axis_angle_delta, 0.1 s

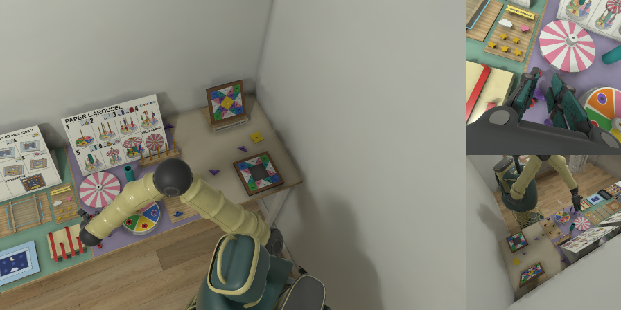R 744 6 871, 49 -37 -79, -61 -80 0, 24. Base. Camera 63 311 2452, 18 -49 -85, -87 -49 10

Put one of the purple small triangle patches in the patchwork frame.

position: -0.1 0.0 -0.7; rotation: 0.99 -0.12 0.05 0.1
base: 0.0 0.0 0.0
